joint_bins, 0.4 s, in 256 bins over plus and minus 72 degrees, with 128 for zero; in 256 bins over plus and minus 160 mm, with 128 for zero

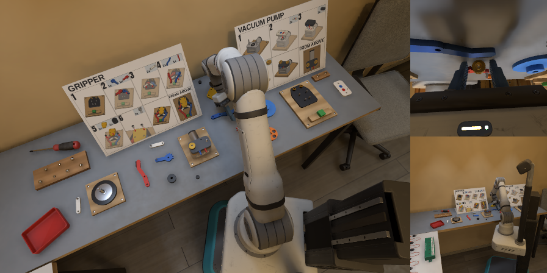R joints 68 42 94 -17 84 -18, 170 -435 819, -50 46 -73, -67 -74 0, 38. Torso joints 380. Base. Camera 196 114 1651, 10 -46 -88, -99 -14 -3

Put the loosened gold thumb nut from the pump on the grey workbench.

132 113 144 134 102 123 89 128 128 128 128
